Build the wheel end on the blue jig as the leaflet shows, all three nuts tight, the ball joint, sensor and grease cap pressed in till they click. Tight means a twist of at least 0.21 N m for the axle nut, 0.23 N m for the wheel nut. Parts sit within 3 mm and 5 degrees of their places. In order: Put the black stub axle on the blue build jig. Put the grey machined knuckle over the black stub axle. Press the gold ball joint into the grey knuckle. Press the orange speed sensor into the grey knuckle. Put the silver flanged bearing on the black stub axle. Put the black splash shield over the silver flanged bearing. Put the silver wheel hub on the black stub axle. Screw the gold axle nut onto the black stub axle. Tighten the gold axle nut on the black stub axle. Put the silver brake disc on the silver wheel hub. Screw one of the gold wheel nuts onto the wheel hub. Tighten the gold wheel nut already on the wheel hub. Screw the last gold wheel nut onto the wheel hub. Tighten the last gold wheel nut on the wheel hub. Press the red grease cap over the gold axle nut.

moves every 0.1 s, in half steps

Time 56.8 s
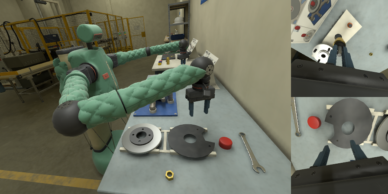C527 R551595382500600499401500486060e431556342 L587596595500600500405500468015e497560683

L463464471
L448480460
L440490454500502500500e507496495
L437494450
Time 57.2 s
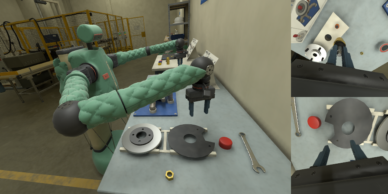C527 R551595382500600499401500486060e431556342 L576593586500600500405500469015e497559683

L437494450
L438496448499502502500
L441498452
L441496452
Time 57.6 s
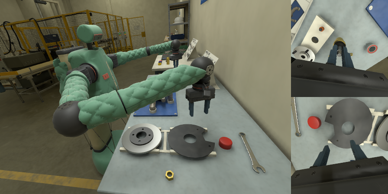C527 R551595382500600499401500486060e431556342 L563593574500600500405500470015e498559682

L437496450498502499500
L438496453
L438494455500502500500e520496481
L437496452
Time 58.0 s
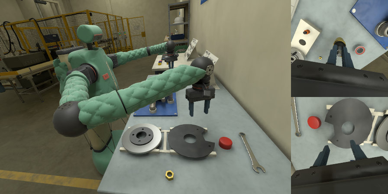C527 R551595382500600499401500486060e431556342 L550593564500600500404500471015e500559679

L439498451
L438498448500502500500
L437498450
L437498450499502502500
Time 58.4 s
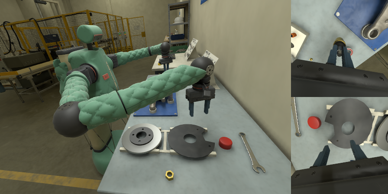C527 R551595381500600499401500486060e431556342 L537594553500600500404500472015e505559674

L437498452499502502500
L434496453e532498462
L434494453500502500500
L437492452
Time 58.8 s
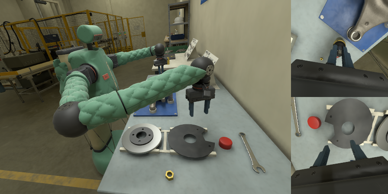C527 R551595381500600499401500486060e431556342 L523594542500600500404500473015e511558667

L439494451500502500500
L440496454
L445500458
L465510476
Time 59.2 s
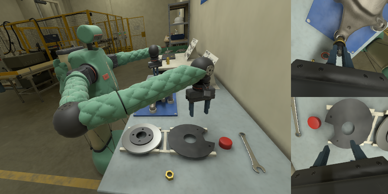C527 R551595381500600499401500486060e432556342 L511594532500600501403500474015e518558656

L484516492
L496510503
L498502504498502499500
hold
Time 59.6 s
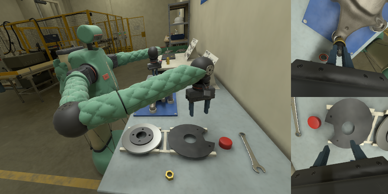C527 R551595382500600499401500486060e432556342 L511597532500600500403500475015e519560656

L499496502500500500500
hold
L498498504
L499502506
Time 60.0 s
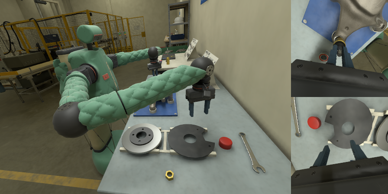C527 R551595381500600499401500487060e431556342 L511597532500600500403500475015e519560656

L498506508e497506505
L499506506
L500504504
L500504504
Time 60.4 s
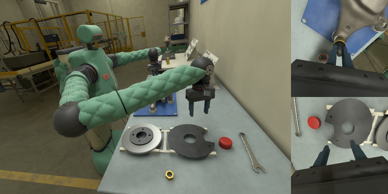C527 R551595381500600499401500486060e431556342 L511600533500600500403500475015e518561657

L498504504
L499506502
L497506501
L497504501
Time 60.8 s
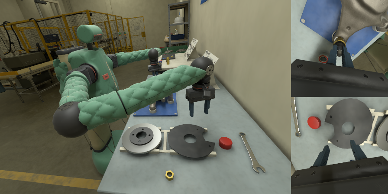C527 R551595381500600499401500486060e431556342 L511602533500600500403500474015e518562657

L497504501
L499504502
L498504504
L498506504
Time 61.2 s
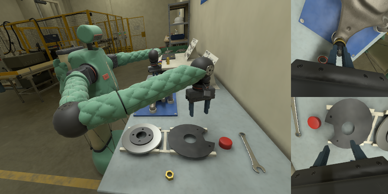C527 R551595381500600499401500486060e431556342 L511604533500600500403500475015e518563657

L499506502
L499504502
L499504502
L496504503
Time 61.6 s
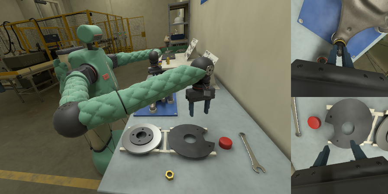C527 R551595381500600499401500486060e431556342 L511606533500600500403500475015e518564657

L497504501
L499504502
L499504502
L497506501
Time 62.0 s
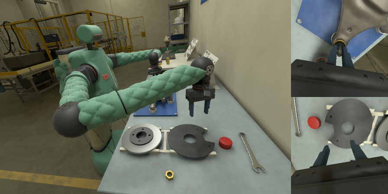C527 R551595381500600499401500486060e431556342 L511607532500600500403500474015e518565657

L496506503
L498504504
L498502504
hold
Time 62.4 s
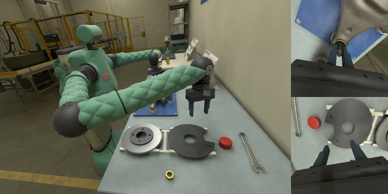C527 R551595381500600499401500486060e431556342 L511608532500600500403500475015e517566657

L499496502
hold
hold
hold
hold
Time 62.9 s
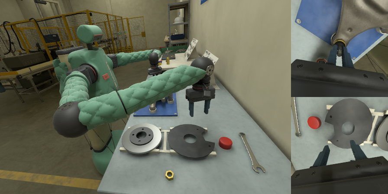C527 R551595381500600499401500486060e432556342 L511608532500600500403500474015e518566657

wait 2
L499500502
L499506502
L498512504
L499514502
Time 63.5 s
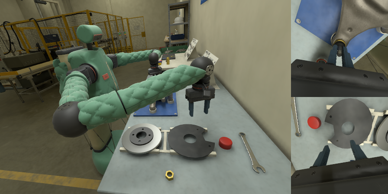C527 R551595381500600499401500486060e432556342 L511609533500600500403500475015e517566657

L499518502
L499520502
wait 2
L499522502
hold
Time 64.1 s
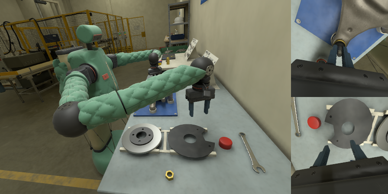C527 R551595381500600499401500486060e432556342 L511609532500600500403500475015e517566657

L499520502
hold
hold
hold
hold
hold
L499518502
hold
hold
L499516502
L499514502
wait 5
L497512501
L497508501
L497506501
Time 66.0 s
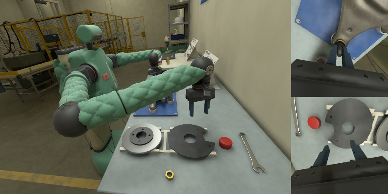C527 R551595381500600499401500486060e432556342 L511609532500600500403500475015e518566657

L497504501
L497500501
L497498501
L496496503
L496494503
